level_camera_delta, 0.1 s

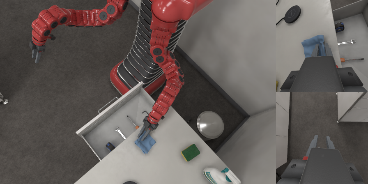R -507 1098 597, -40 87 -30, -59 0 81, 29. L 130 1203 164, -38 71 -59, -63 26 73, 20. Camera 1395, 9 93 35, 100 -9 0

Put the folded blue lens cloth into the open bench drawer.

R500500500 L499500499500500500490
